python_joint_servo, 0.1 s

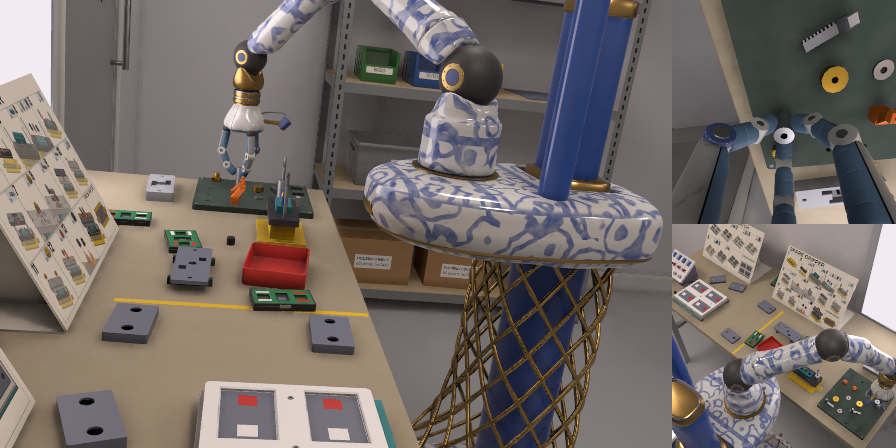R joints 58 53 14 86 -16 43 -85, 414 -396 37, 0 0 -100, 67 74 0, 16, tips 0 -16 147, 14 8 148, -14 8 148. Torso joints 576. Base. Camera 570 1261 426, -22 -93 -29, -97 20 12
arm.servo_j([1.006, 0.920, 0.244, 1.505, -0.282, 0.752, -1.484])
arm.gripper.move(0.016)
arm.move_thumb(0.000, -0.016, 0.147)
arm.move_index(0.014, 0.008, 0.148)
arm.move_middle(-0.014, 0.008, 0.148)
torso.move(0.576)
base.move(0.000, 0.000, 0.000)

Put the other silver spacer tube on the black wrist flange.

arm.servo_j([1.010, 0.890, 0.251, 1.510, -0.276, 0.775, -1.488])
arm.gripper.move(0.000)
arm.move_thumb(0.000, -0.011, 0.144)
arm.move_index(0.005, 0.003, 0.142)
arm.move_middle(-0.006, 0.004, 0.142)
